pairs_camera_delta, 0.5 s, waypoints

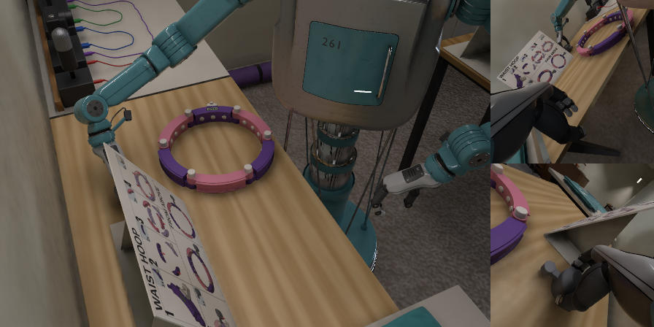R -305 68 1153, -1 71 70, 51 61 -61, 49, tips 15 14 124, 21 77 125, 4 78 125. L 332 100 1011, 0 71 70, 100 -3 3, 32, tips 15 -23 124, 22 -70 126, 4 -71 126. Base. Camera 897, 0 -71 -70

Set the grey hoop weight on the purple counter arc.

R: position x=-2 y=-31 z=-15 rotation rx=+0.1 ry=+3.6 rz=+3.6 grip=-14 thumb thumb_x=+1 thumb_y=+11 thumb_z=-1 index index_x=+0 index_y=-7 index_z=-1 middle middle_x=+0 middle_y=-4 middle_z=-1 | L: grip=+1 thumb thumb_x=+0 thumb_y=+1 thumb_z=+0 middle middle_x=+0 middle_y=+1 middle_z=+0 | base forward=+0 left=+0 turn_left=+0.0
